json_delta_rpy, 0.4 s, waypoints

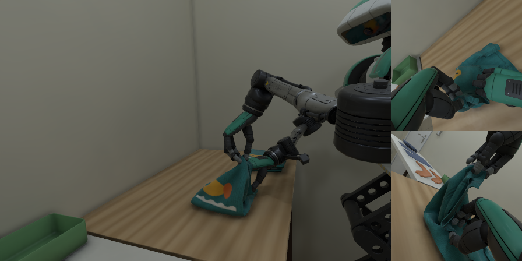R 453 141 847, 37 38 -85, 59 61 53, 16, tips 15 34 123, 21 63 124, 4 67 124, -13 64 122, -28 66 109. L 444 186 969, -17 -1 -99, -99 -2 17, 1, tips 15 -40 123, 21 -56 125, 4 -57 124, -13 -53 122, -28 -55 109. Base. Camera 287 871 1160, 40 -90 -15, -92 -40 -6

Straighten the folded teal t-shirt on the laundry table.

{"right": {"position": {"x": -0.2, "y": 0.9, "z": -0.5}, "grip": 0.01, "thumb": {"thumb_x": 1.1, "thumb_y": 15.6, "thumb_z": -4.3}, "index": {"index_x": -0.9, "index_y": -11.0, "index_z": -2.4}, "middle": {"middle_x": 0.1, "middle_y": -8.2, "middle_z": -1.3}, "ring": {"ring_x": 0.0, "ring_y": -4.9, "ring_z": 0.0}, "little": {"little_x": -0.1, "little_y": -5.5, "little_z": 0.0}}, "left": {"position": {"x": 0.9, "y": -0.2, "z": -0.2}, "grip": 0.00, "thumb": {"thumb_x": 2.0, "thumb_y": -16.4, "thumb_z": -6.8}, "index": {"index_x": -0.8, "index_y": 9.7, "index_z": -3.8}, "middle": {"middle_x": 0.2, "middle_y": 2.7, "middle_z": -1.2}, "ring": {"ring_x": 0.1, "ring_y": -0.2, "ring_z": -0.3}, "little": {"little_x": 0.1, "little_y": 0.0, "little_z": 0.0}}, "base": {"forward": -0.6, "left": 0.0, "turn_left": 0.0}}
